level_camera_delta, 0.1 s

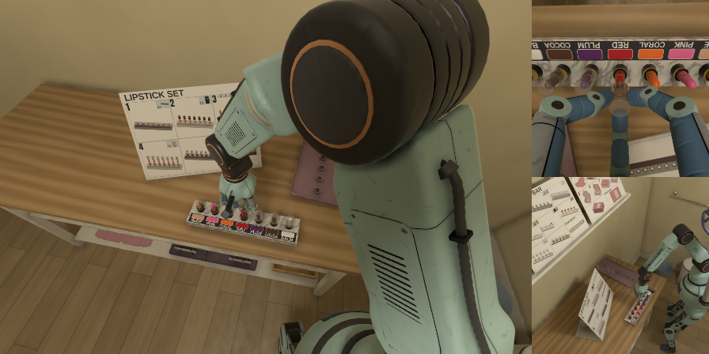R -69 620 330, 1 100 1, -74 0 67, 16, tips 0 -16 146, 14 7 146, -14 7 146. Base. Head -3 56. Camera 746, 0 83 56, 100 0 0

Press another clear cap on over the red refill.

R501502500500500500485t500509495i490493494m512492493 B500500500
